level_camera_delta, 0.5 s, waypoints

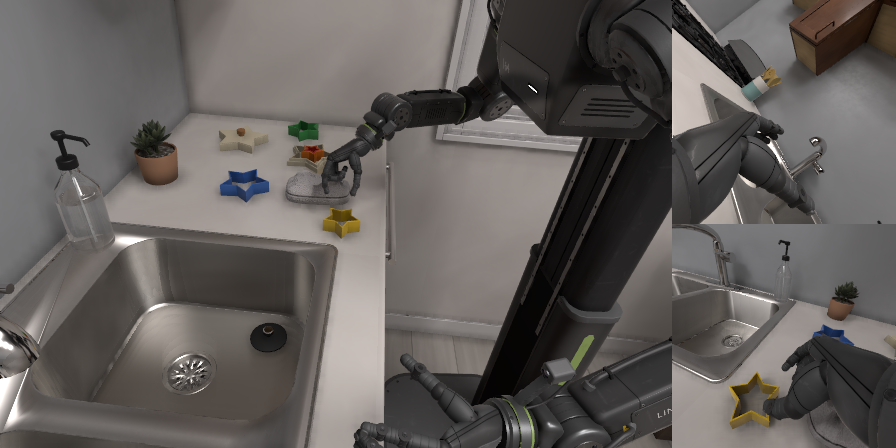R 34 483 811, -3 85 -52, -100 0 7, 28, tips 13 11 105, 12 67 105, 5 37 62, -8 34 55, -18 32 50. L 77 400 265, -85 -17 50, 50 3 86, 81, tips 13 10 103, 18 -89 104, 3 -89 105, -11 -90 102, -24 -88 86. Base. Camera 1472, 3 58 82, 100 -5 0

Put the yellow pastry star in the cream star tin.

R506510477500491500501t500500500i500500500m500500500r500499499l500500499 L500500500 B500500500
